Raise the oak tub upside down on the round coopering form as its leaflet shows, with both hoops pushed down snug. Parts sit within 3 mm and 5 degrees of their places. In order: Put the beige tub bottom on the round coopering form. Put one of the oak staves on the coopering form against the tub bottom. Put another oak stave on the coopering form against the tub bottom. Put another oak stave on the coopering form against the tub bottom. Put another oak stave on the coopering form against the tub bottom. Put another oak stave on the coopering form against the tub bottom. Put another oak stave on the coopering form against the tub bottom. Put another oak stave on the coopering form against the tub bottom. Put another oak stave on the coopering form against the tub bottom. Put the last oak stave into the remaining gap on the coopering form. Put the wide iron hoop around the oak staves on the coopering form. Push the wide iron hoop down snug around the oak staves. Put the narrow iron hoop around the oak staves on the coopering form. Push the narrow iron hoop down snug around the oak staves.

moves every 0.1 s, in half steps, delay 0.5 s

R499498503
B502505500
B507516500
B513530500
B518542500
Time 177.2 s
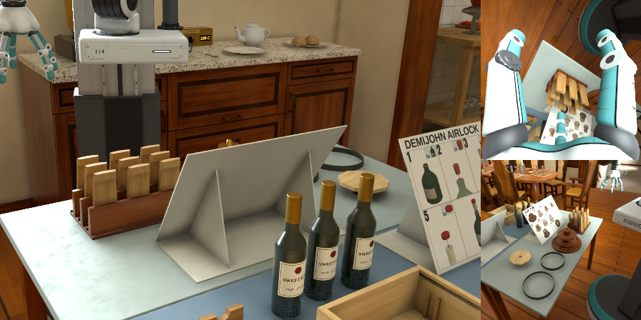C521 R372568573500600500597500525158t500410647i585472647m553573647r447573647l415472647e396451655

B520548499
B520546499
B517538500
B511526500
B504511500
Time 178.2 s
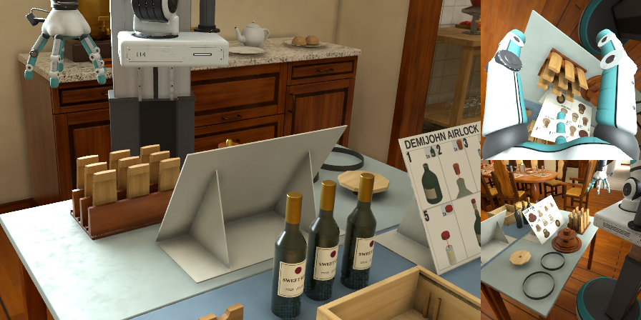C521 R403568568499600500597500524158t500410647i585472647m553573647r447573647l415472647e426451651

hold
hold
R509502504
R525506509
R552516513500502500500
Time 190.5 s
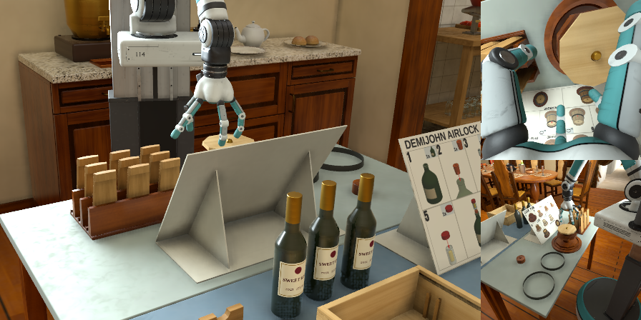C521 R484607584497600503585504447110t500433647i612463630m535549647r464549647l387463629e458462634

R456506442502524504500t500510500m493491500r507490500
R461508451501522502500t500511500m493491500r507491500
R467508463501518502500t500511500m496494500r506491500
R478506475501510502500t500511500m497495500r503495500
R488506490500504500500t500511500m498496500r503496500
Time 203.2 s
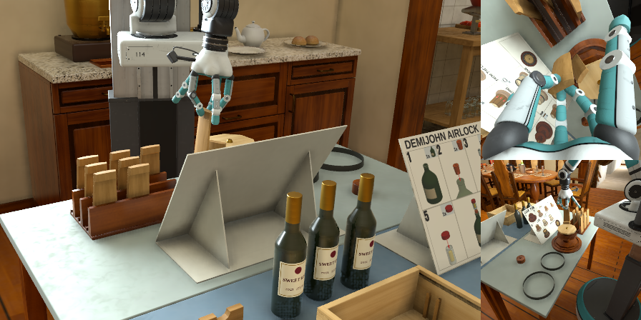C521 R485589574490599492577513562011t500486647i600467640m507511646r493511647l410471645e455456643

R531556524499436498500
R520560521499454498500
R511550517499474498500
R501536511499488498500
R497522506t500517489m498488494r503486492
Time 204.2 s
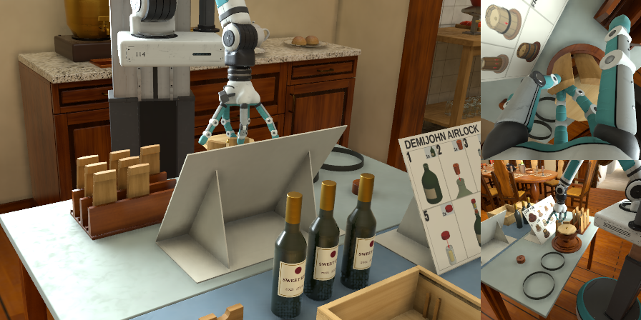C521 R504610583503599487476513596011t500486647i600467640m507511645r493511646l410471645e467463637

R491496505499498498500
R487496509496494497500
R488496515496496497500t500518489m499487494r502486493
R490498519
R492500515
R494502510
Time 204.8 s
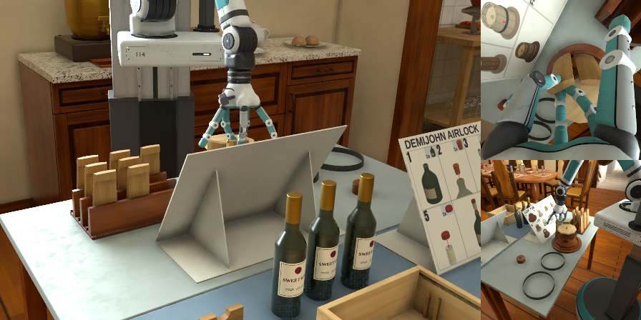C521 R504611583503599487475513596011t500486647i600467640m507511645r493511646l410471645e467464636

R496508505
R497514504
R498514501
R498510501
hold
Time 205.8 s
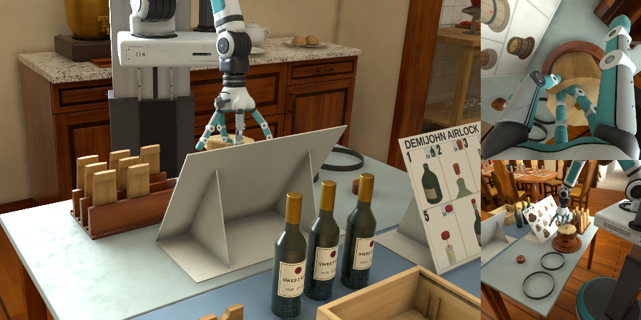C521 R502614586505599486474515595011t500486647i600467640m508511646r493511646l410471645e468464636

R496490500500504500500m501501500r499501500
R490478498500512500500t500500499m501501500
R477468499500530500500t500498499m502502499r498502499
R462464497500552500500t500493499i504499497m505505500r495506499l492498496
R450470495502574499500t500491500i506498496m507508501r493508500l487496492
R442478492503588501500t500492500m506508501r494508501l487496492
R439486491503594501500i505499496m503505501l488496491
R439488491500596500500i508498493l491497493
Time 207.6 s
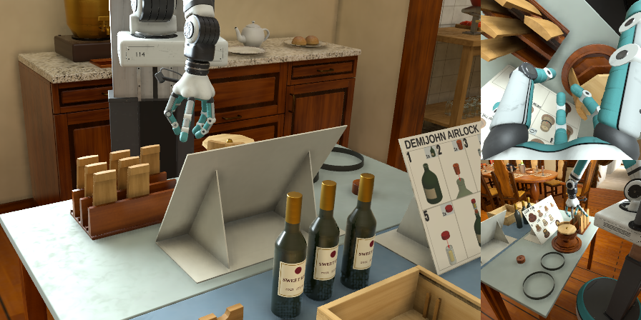C521 R470605582488599497597513520038t500473646i613464630m515522647r484522647l388464630e454459637

R464514496500552500500l498499498
R475514500498534501500
R487510500498518501500
R494506501500508500500l496499496
hold
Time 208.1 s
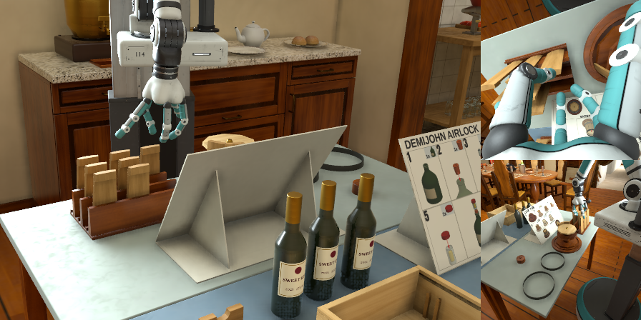C521 R453607580491599507578511439038t500473646i613464630m515522647r484522647l390465632e446461631

hold
Rl498499498
hold
R499502503t500501500m499498500r501498500l497499497
R499512503t500504500m497496500r503495500
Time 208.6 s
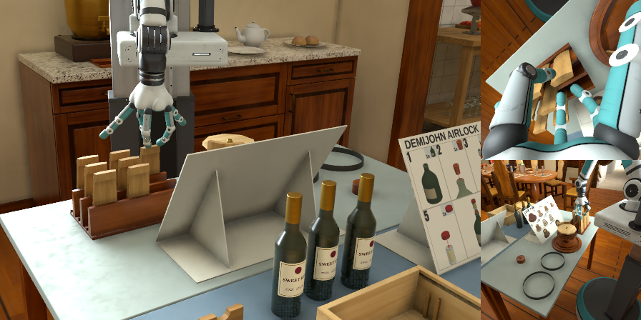C521 R448610579494599510556511418038t500473646i613464630m515522647r484522647l390465632e443463628

R496522502t500504500m497496500
R496524502t500504501m497496500r503495500
R497520504t500504501m497495500r504495500
R499510503t500505500m497495500r504495500
Rt500506500m497495500r504495500
Rt500506499m496495499r504495499
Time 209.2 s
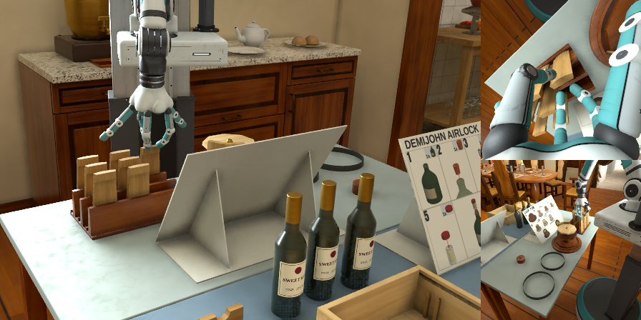C521 R448612579494599509556511418032t500475646i613464630m514519647r486519647l390464632e443463627

Rt500506499m496495499r504495499
Rt500501499m498497499r501499499
Rt500507496m497495497r503495496l498499498
Rt500513493i496501503m494491494r506490494l501500501
R499490503t500517490i493502506m492488492r508487492l504501503
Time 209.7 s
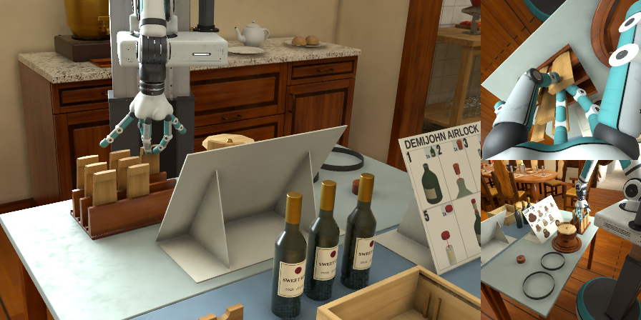C521 R448616579494599509556511418017t500483647i613464630m510513647r491513647l390464632e444466624

R499476503l506502505
R498448501i494502505m493488492l506502505
R500420500i494502505l506502505
R506394503500506500500i494502505
R514382504500516500500i494502504
R530384505500536500500i498501502m494488492r506488492
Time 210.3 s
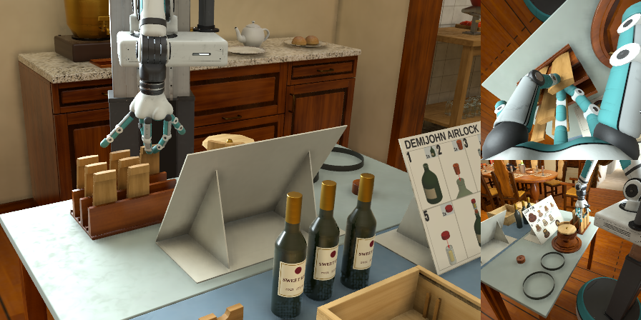C521 R448615579494599509556511418011t500485646i609465633m507511646r493510646l392465634e444465625

R548394504502556499500
R565414507502572499500t500516490i498501501
R573434509502584499500
R576456512502592499500
R579470513502594499500i497501502
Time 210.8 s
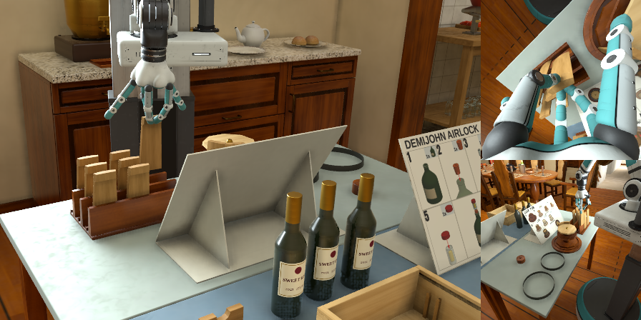C521 R449593580494599509552511415010t500485646i600468640m507510646r493510646l399467640e442455641

R582482514502594499500
R582490514501592497500
R579496513501592497500
R574498511501590497500
R570498508499586498500
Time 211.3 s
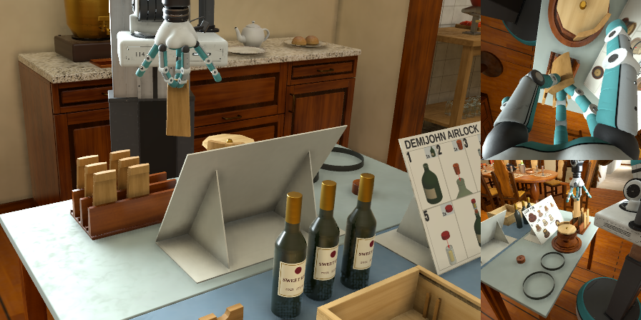C521 R469571582502599511478511403010t500485646i597469642m507510646r493510646l400467640e443449654

R568498509499584498500i500500499m495487492r505488492
R567500512501582497500
R566506513501580497500i499500500r505487493
R563516512499578498500i496501502r504488493
R559540514499576498500
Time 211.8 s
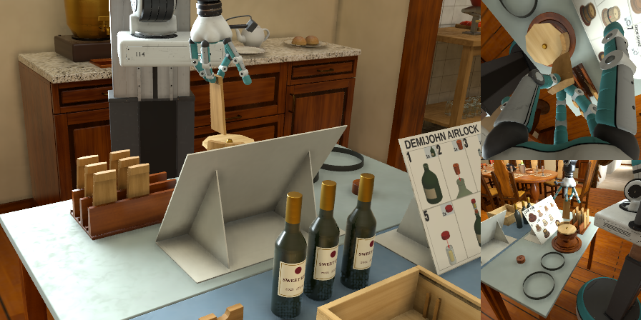C521 R491570585510599506412512453010t500485646i594470643m507510646r493510646l400467640e448449656

R551568516499570498500
R533596516499552498500
R515610515499534498500
R498610510499518498500
R492598506
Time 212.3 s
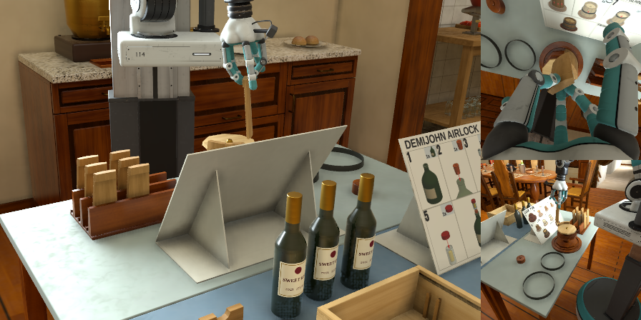C521 R508572587512599498403512519010t500485646i593470643m507510646r493510646l400467640e452450656

R490574507
R490550507
R494528505i499500500m496487492r503487493
R496512505500500500500
hold
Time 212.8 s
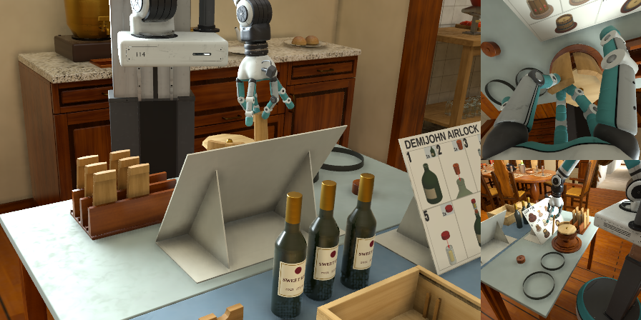C521 R517600590510599493419512558010t500485646i590471645m507510646r493510646l400467640e468460643

hold
R495498503499498498500
R489500506496496497500
R484500508
R481500510
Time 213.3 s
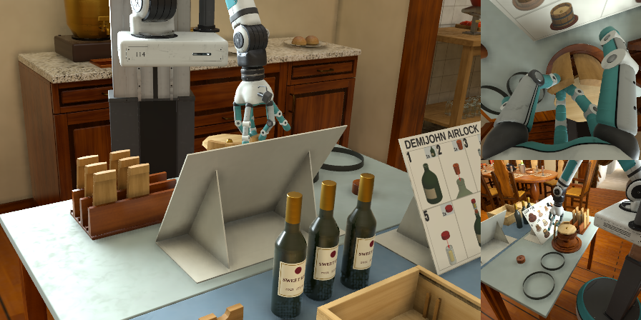C521 R516610591510599493419512558010t500485646i589471645m507510646r493510646l400467640e471464639

R482500509t500517490m497487493
R489502506
R495508503
R496514502
R496514502
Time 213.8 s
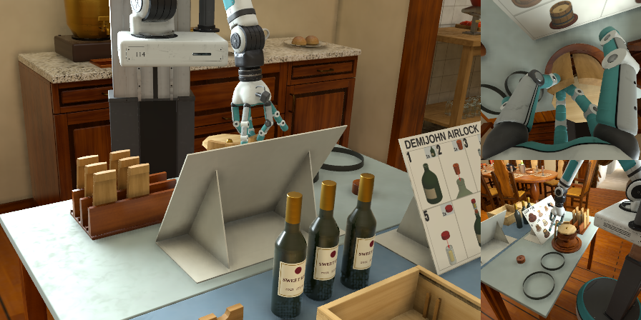C521 R513611592511599491419514556010t500485646i589471645m507510646r493510646l400467640e470463640

R496510502
R498504501
R498500501
Rm498486493r502487494
hold
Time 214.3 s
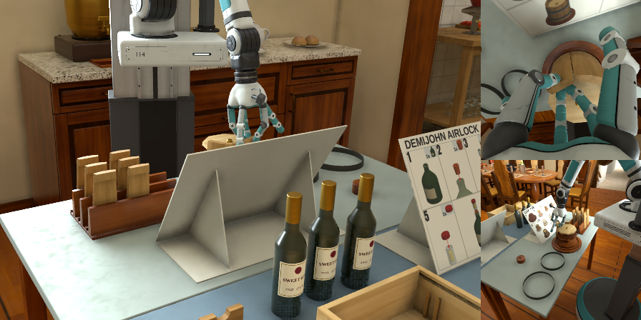C521 R512613593511599491419514556010t500485646i589471645m507510646r493510646l400467640e470464639

Rt500513493m497491495r503491496
R498502501t500505497m499496498r501497498
Rt500499500m500501500r500500499
Rr499501500
Rm501501500
R496486502t500500499r499501500
R494472501500496500500t500497500m502502500r498502500
R485462492500484500500t500493500i508497496m506507500r494507500l496499497
R471460484500470500500t500490500i515495491m507509500r493509500l494498495
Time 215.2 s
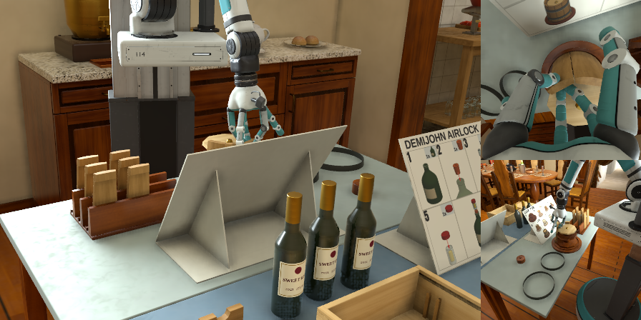C521 R512614593511599491419514556012t500483647i589471645m507510646r493510646l400467640e471465638

R458468472500454500500i516495490m506508500r494509500l491497492
R450480465501442502500t500497500i514496490
R446490461501434502500i509497493l493498494
R440494459500430500500i507498494
R436498455500426500500
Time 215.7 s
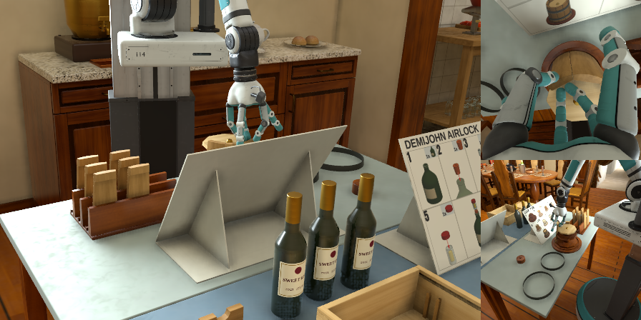C521 R510609592512599492414514549024t500478647i593470643m511515646r489515646l398467639e466461640

R432498452501420502500
R431498450499414503500
R427498448498412501500
R426498446498412501500
R426498446498410501500
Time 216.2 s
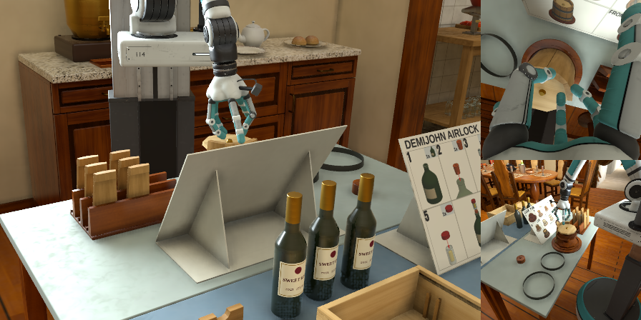C521 R498605583514599499401514501038t500473647i610464631m516521646r484522646l389464630e460461636

R429498447499410503500
R429500447499410503500
R427502448498410501500
R427504448498412501500
R428508450498416501500
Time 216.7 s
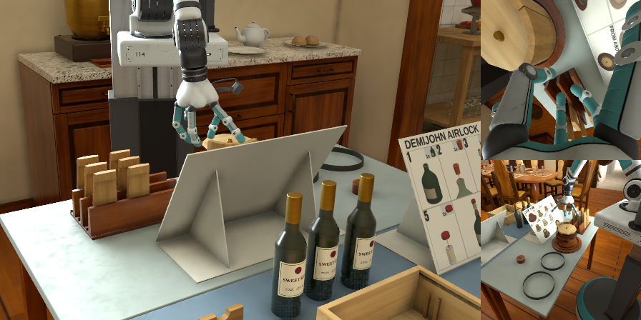C521 R479605569510599509430513430038t500473647i612464629m516521646r484522646l388464630e452465627

R437510458498426501500
R448510466498438501500
R465510476498454501500
R476512485500470500500
R487510493500484500500
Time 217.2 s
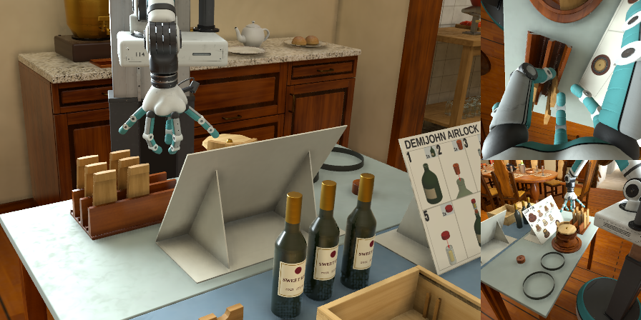C521 R460606554500599512505512401038t500473647i612464629m516521646r484522646l388464630e446472618

R494506497498494501500
R497502499498498501500
hold
hold
R499512503t500502500r500499501
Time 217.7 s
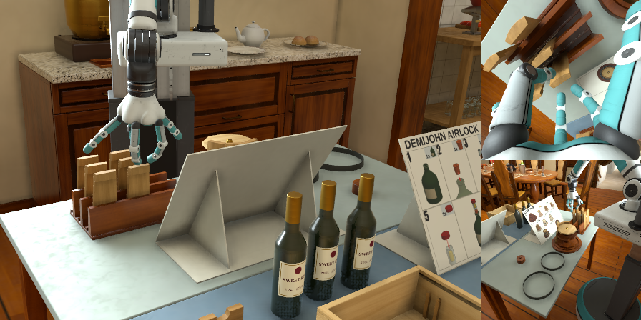C521 R447610545494599510555512417038t500473647i612464629m516521646r484522646l388464630e442477613

R499526503t500506500m498497501r502496501
R498528501r503496500
R498520501t500506499m497496500r504495499
Rt500506500m496495500r504495500
Rt500505500m496495500r503496500
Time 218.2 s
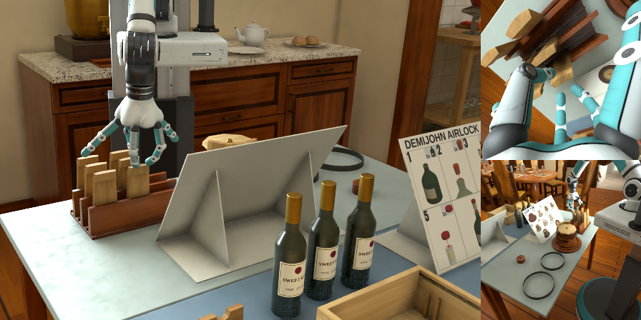C521 R447611545493599509557511418038t500473647i612464629m516521646r484522646l388464630e442477612

Rt500505500m497495500r503496500
Rt500505500m496495500r503495500
Rt500505500m496495500r503495500
Rt500501499m499498499r501499499
R498500501t500507496i499500501m497494496r504495496l501500501
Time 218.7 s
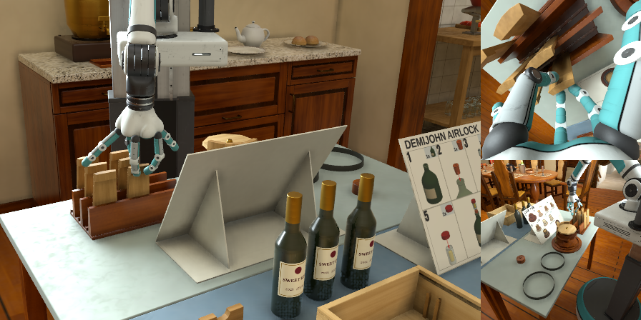C521 R447616545493599509556511418023t500482647i612464629m512517647r488516647l388464630e443481610

R498496501t500513492i496501504m494490493r506491493l506502505
R498488501t500517490i494502505m492487491r508488492
R496468502t500516490i494502505r506488493l506502505
R496438502t500516490i494502505l506502505
R500408504500502500500i494502505l506502505
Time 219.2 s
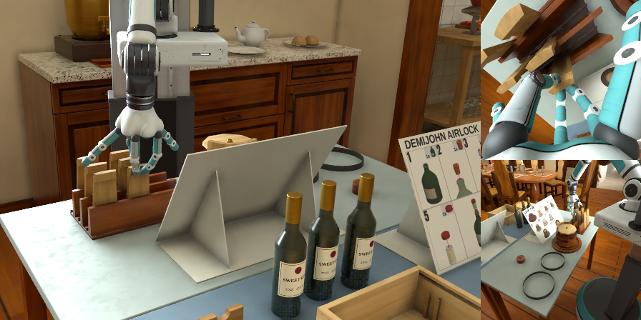C521 R447616545493599509557511418014t500485647i612464629m509513647r491513647l388464630e443480610

R505388506500506500500i494502504m494487492l506502504
R519380515500516500500i494502504r505488493l506502504
R540382529502530499500i493502504l506502504
R560398545502544499500i493502504l506502504
R573424557502556499500i493502504
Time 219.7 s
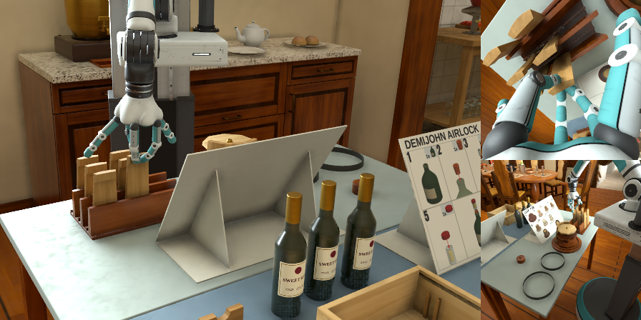C521 R446607545493599509556511418012t500487646i605466636m507512646r493512646l396466637e442477613

R582446565502564499500
R589464571502570499500i496501502m495486492r504488493l501500500
R592474576502572499500
R590482577502574499500
R590490577502574499500i498501501l502501501
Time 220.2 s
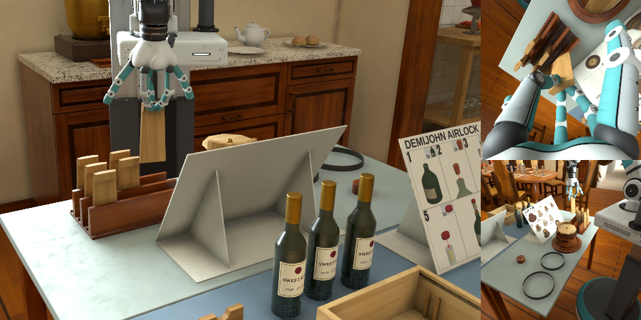C521 R457578552496599510533511406012t500487646i595469642m507512646r493512646l405469643e443462629

R591496574501574497500
R591498574501574497500
R590498577501574497500
R589504580501574497500m496486492r503487494l502500501
R589512580501572497500
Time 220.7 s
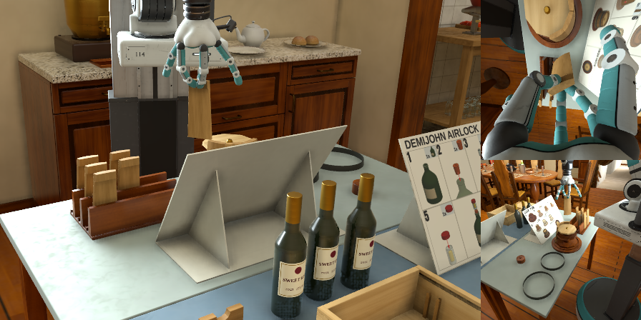C521 R481570572503599510468511406011t500487646i590470645m508512646r493512646l407470643e448454645

R581528573501568497500
R568552561501560497500
R548580549501548497500
R527604533501534497500
R508614519501520497500m497485492r502487493
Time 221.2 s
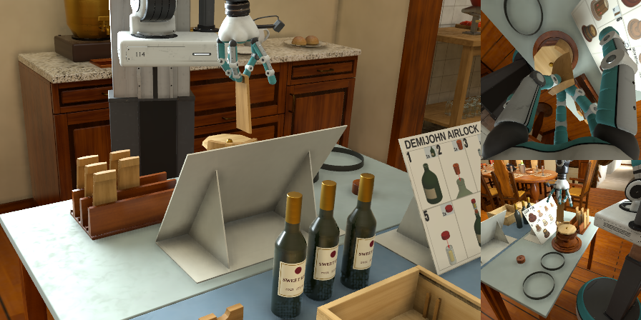C521 R509571594510599505412511454011t500487646i589471645m508512646r492511646l410471645e452450658

R497610506499510498500
R490594503
R488570502
R488544502
R492522502
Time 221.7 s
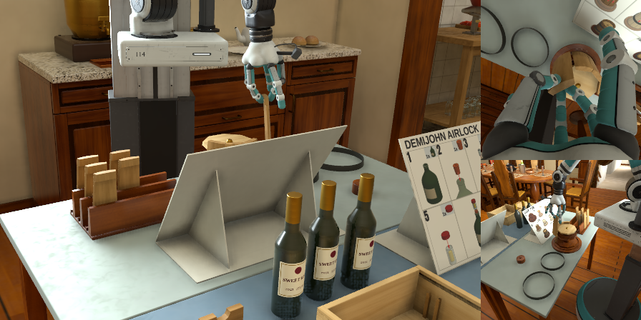C521 R521590605512599501401512490011t500486646i589471645m508512646r492511646l410471645e461453655

R496508502
R498502501
Rm498486493r501487494
hold
hold
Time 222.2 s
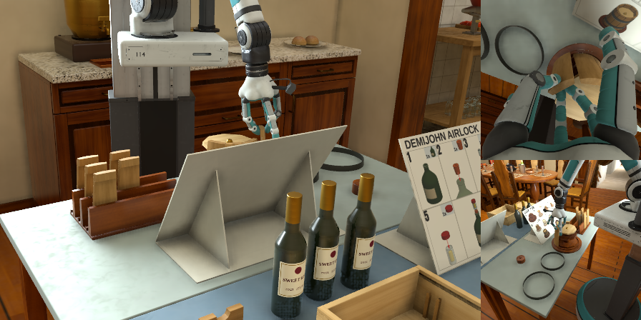C521 R519610606512599501401512493011t500486646i589471645m508511646r493511646l410471645e472461644

R494498497503498496500
R488498495
R482498496
R481498499502498499500
R483500498
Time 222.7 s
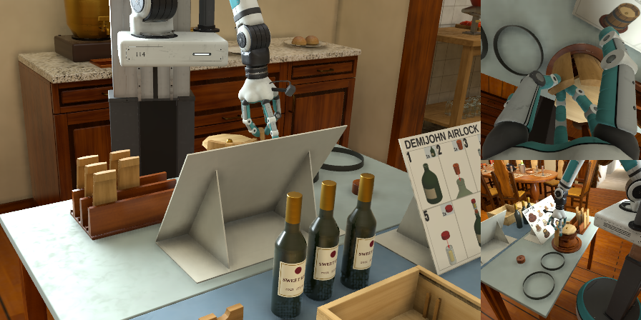C521 R519611606512599501401512493011t500486646i589471645m508511646r492511646l410471645e472462644

R487504500500500500500t500518489m499485493r500487494
R492508502
R496512502
R498514501
R498510501
